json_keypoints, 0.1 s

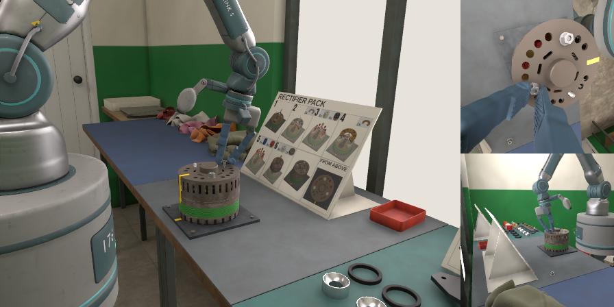R 403 246 134, -25 4 -97, -96 14 25, 12. Camera 328 -631 399, 10 96 -27, 99 -11 0
{"arm": {"points": [432.8, 241.4, 250.4, 417.8, 243.8, 130.3, 387.4, 248.1, 138.4]}}

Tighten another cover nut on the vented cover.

{"arm": {"points": [432.7, 236.9, 251.0, 416.9, 242.0, 131.3, 390.1, 250.6, 138.7]}}
